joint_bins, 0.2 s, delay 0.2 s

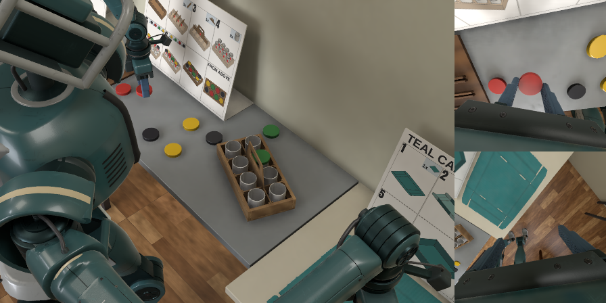R joints 95 54 -75 84 -89 109 -150, 500 -344 343, 0 0 -100, 0 -100 0, 110. L joints 22 116 -87 115 93 -24 12, 132 543 64, 0 0 -100, 25 -97 0, 46. Torso joints 437. Base. Camera 269 -727 1124, 6 68 -73, 100 -8 1

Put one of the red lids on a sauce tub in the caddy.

128 128 128 128 128 128 128 255 129 120 151 139 115 105 157 100 128 128 128 128
